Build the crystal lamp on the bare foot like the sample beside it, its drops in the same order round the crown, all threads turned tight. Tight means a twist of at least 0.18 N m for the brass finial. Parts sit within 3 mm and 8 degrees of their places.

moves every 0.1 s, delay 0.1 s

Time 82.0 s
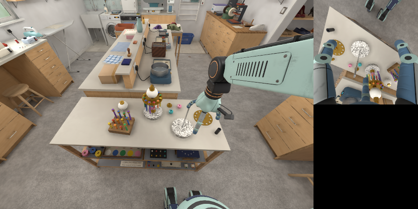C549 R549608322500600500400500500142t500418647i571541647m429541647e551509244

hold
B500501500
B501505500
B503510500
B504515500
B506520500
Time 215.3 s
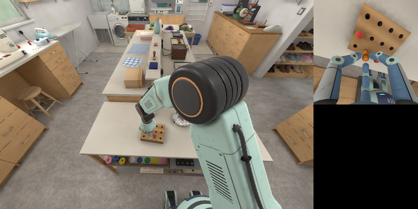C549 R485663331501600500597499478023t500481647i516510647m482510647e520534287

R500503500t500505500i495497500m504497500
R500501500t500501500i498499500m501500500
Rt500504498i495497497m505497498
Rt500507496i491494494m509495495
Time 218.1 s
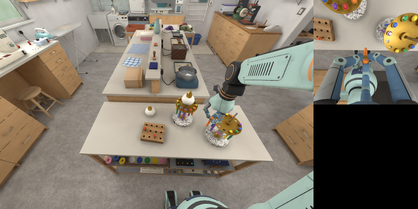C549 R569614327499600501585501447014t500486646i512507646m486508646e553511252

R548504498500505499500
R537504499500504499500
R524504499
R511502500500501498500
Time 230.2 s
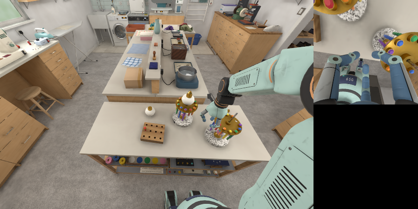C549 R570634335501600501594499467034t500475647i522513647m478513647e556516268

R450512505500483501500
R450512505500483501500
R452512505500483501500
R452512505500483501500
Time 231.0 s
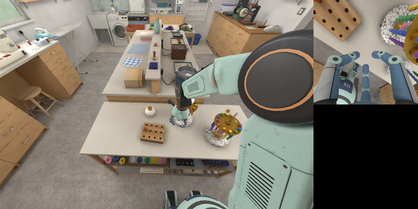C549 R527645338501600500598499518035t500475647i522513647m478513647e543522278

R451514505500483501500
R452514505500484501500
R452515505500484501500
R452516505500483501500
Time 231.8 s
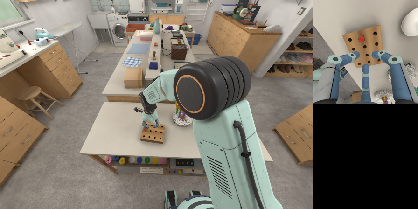C549 R486658342500600500577500563035t500475647i522513647m478513647e521536290

R485512501500494501500
R494506501501497501500
R499502500
hold
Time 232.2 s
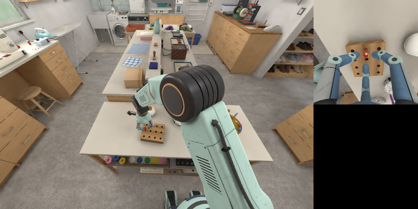C549 R478663343501600500570499572035t500475647i522513647m478513647e516541292

hold
R500505500t500506500i494497500m505497500
R499510500
R499511500t500506500i494497500m505497500
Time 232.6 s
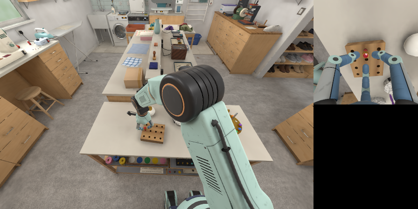C549 R478665343500600500570499571029t500478647i520512647m480512647e515542293

R500509500t500506500i494496499m505497500
R500506500t500506500i494496499m505497500
R500503500t500506500i494497500m505497500
R500501500t500502499i499499499m502499499
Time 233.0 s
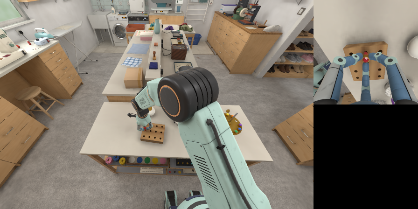C549 R477668343500600500570499571016t500485647i514508647m485509647e515544294

Rt500504498i495497497m506497497
Rt500507496i490494494m510494494
R500499500t500509495i488493493m512493493
R500491500m511493494
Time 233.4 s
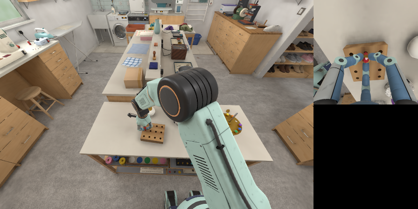C549 R478668343500600500570499571014t500486647i513507647m486508647e515544294

R500481500500499500500t500508496
R502471501500498500500i489494494
R506463502500496500500
R516460506499491500500
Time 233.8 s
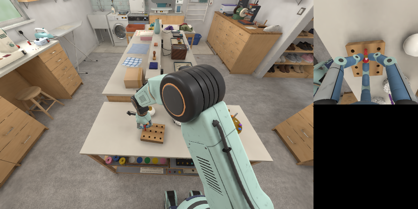C549 R478658343500600501568499573013t500486646i513507646m487508646e518537290

R525461510499487500500
R531462512500485500500
R533462513500484500500
R535463513500484499500
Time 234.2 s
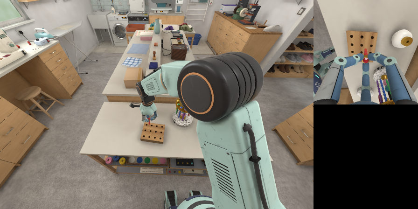C549 R487643347500600501555500583013t500486646i513507646m487508646e525531286

R537464513500484499500
R538467512499484499500
R540469512499484499500
R543473509500485499500
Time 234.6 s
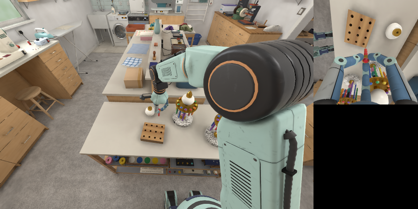C549 R503628353500600500533500594013t500486646i513507646m487508646e534525282

R546476507500485500500
R547481505500484500500
R548484504500484499500
R550486501500484499500
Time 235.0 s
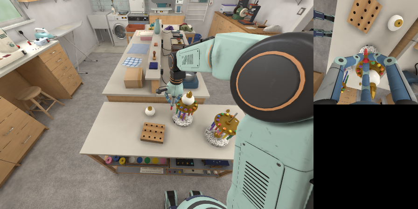C549 R523617356499600500510500599013t500486646i513507646m487508646e542522278

R551490500500484499500
R552492498500484499500
R552494497500484499500
R551497496500485499500
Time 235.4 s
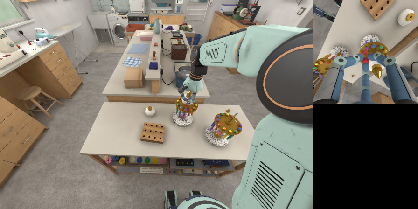C549 R545612356499600501486499599013t500486646i513507646m487508646e550519275

R551498496499485499500
R552499495499484499500
R553501495500484499500
R551502494500484499500
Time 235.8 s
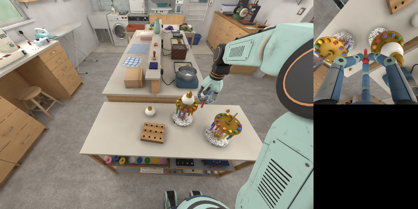C549 R571611354499600500461500592013t500486646i513507646m487508646e557519274

R551502493500484499500
R552503491500484500500
R552504490500484500500
R551505489500484499500
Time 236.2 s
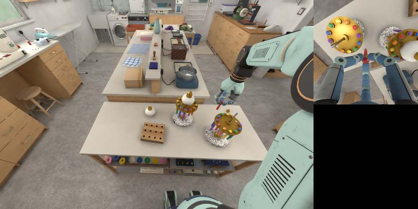C549 R590612351499600500442499582013t500486646i513507646m487508646e563520275

R549507487500484499500
R544509484500485499500
R537510482500487499500
R525511483500490499500
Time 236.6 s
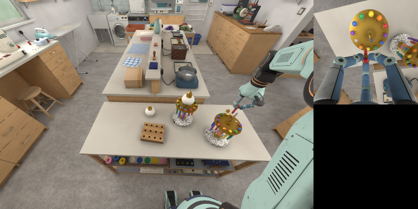C549 R613616345499600500423499564013t500486646i513507646m487508646e572522275

R512509487500494499500i488495494
R503505493500497499500
R500501497
hold
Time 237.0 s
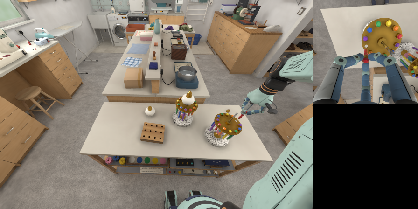C549 R618619340500600501418500558013t500486646i512507646m487508646e573522274

hold
R499507500t500507497i490495495m509493495
R498514499501500500500t500506498i491496496m507494496
R498516499t500505498i492497496m506495496
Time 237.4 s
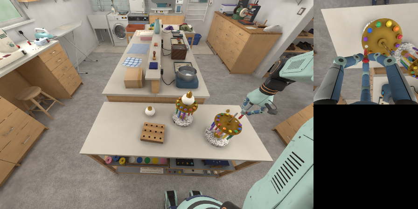C549 R618621340500600501418500558014t500486646i512507646m486508646e573522275

R499514500t500504498i493497497m506496497
R500515500t500503499i496498498m504498498
R500517500
R500522500
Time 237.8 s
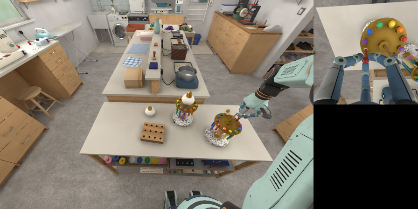C549 R618628340500600501418499558015t500485647i513508646m486508646e574524277

R500525500
R500521500
R500514500
R500507500
